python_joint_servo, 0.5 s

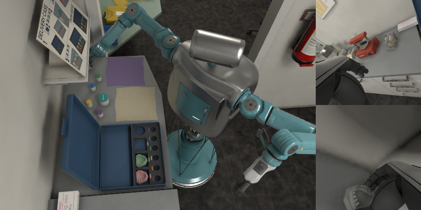R joints 87 103 -118 93 -145 48 -80, 268 -724 66, 3 -10 -99, 28 -96 10, 51, tips 15 10 124, 21 74 125, 4 78 125. L joints 65 103 -22 124 102 -85 28, 329 415 419, 0 0 -100, -100 0 0, 96, tips 15 12 123, 21 -106 124, 4 -106 125. Torso joints 380. Base. Camera 827 399 1454, -40 -36 -84, -71 70 4
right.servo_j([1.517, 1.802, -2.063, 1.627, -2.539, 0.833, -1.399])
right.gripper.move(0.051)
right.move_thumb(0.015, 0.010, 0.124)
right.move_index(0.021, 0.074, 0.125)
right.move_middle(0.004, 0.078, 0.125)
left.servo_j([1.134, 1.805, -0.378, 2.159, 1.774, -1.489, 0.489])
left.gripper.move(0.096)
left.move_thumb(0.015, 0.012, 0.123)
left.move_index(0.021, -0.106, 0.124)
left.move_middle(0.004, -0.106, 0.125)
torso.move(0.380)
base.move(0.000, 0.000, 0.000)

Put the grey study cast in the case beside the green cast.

right.servo_j([1.527, 1.844, -2.022, 2.007, -2.760, 1.080, -1.292])
right.gripper.move(0.037)
right.move_thumb(0.017, 0.037, 0.120)
right.move_index(0.020, 0.056, 0.121)
right.move_middle(0.004, 0.068, 0.123)
left.servo_j([1.133, 1.804, -0.374, 2.157, 1.775, -1.493, 0.489])
torso.move(0.379)
